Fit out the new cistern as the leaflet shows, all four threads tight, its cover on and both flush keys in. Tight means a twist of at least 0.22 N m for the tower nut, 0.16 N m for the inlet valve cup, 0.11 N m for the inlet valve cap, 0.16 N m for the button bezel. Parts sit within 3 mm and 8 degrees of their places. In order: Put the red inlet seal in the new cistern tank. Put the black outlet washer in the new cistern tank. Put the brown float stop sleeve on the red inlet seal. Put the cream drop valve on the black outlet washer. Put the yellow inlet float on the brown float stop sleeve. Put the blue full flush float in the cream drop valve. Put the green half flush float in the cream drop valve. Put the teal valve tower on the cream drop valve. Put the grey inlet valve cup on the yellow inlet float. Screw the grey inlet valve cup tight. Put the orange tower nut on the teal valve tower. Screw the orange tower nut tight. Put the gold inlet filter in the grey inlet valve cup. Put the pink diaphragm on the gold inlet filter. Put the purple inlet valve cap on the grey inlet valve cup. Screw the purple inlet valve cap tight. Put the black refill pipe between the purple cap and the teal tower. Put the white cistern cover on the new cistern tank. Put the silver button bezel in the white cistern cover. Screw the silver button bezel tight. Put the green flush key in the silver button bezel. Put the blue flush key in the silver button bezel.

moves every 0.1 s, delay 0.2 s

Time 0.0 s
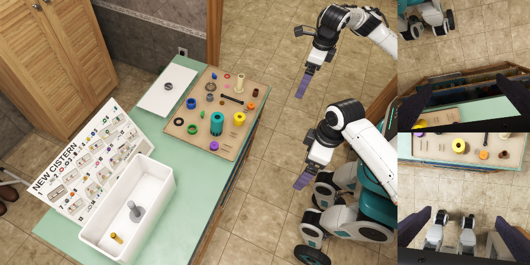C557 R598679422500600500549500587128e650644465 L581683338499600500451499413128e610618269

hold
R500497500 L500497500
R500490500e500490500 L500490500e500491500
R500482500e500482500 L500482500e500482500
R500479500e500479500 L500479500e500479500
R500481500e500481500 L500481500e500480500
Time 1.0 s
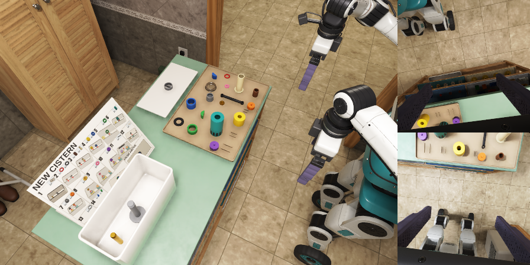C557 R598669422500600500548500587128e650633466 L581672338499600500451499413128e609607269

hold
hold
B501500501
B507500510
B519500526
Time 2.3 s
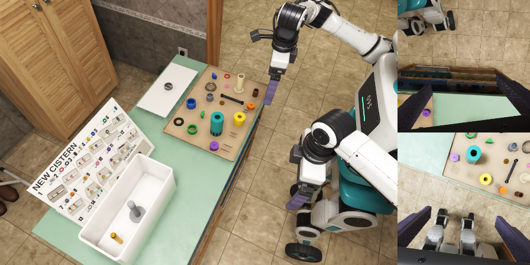C557 R558669405500600500524500597128e597633461 L565673320500600500476500403128e611608261

R502499501 L501499501 B517500508
B532500516
B545501523
L497502499 B554502528
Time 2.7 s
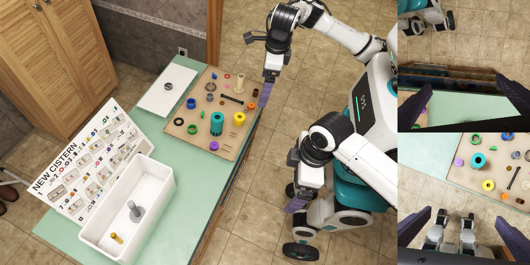C557 R551668404499600500520500598128e587633461 L560672319499600500479499402128e607608261

B557502529
R500500499 B555501528
B548501525
B537501520
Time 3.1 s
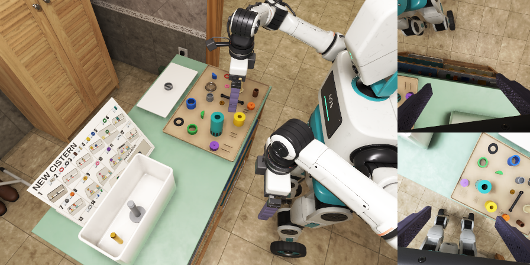C557 R523669398500600500512500599128e555633458 L540673314500600500488500401128e593608261

B523500513
R503498500 B509500505
B500500496
B498500487
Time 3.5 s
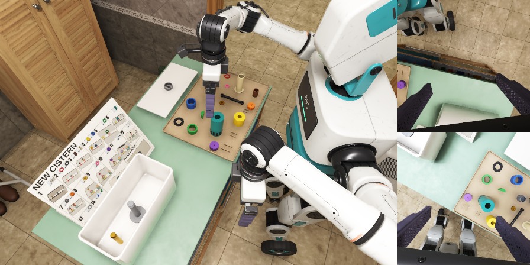C557 R511669395500600500508500600128e540633456 L531673312500600500492500400128e586608261

B499500479
L498500501 B501500472
R499501501 B501500464
R500500501 L500500501 B501500457
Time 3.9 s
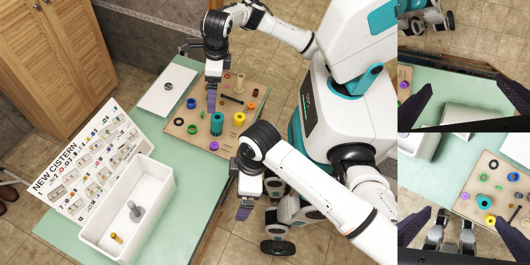C557 R513669401500600500513500599128e546633461 L528672317500600500486499401128e580608263

R501500501 B500500450
L500500501 B500500443
R500500501 B500500437
B500500433
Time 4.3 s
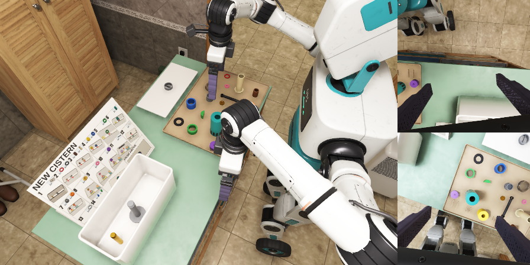C557 R518669417500600500528500596128e559633471 L519672332500600500471499404128e562607271

B500500429
L500500500 B500500426
B500500423
B500500421
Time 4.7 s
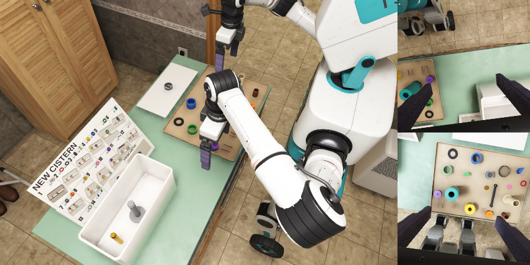C557 R529669439500600500549500587128e582633483 L512672355500600500451499413128e540607286

B500500420
B500500420
B500500421
B500500423
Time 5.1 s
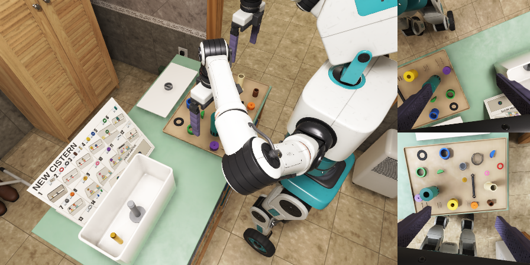C557 R550669462500600500571500570128e609633489 L510672386499600500429499430128e520607309

B500500426
L500500500 B500500430
B500500434
B500500439
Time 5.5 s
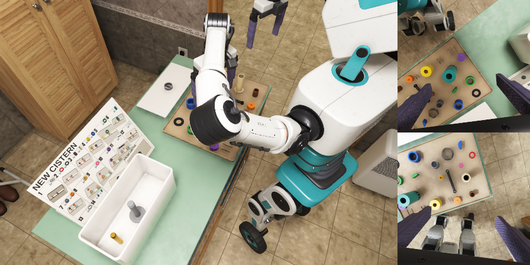C557 R568669474500600500584500555128e635633488 L514672408499600500416499446128e507607334

B500500444
B500500451
B500500458
B500500465
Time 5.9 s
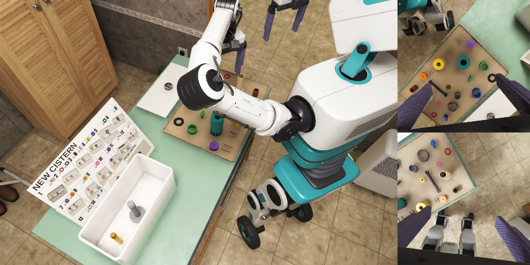C557 R586669482500600500592500539128e654633484 L522672426499600500408499461128e501607354

L499500499 B500500473
R499500500 B500500481
B500500489
R499500499 L500500499
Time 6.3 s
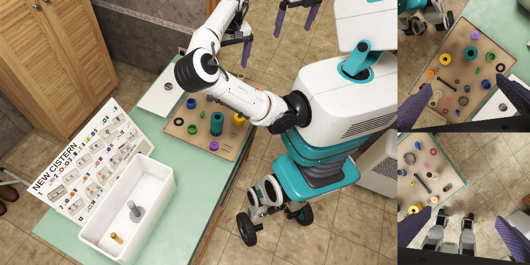C557 R596669484500600500595500531128e664633481 L526672435499600500405499469128e500608364

hold
hold
hold
hold
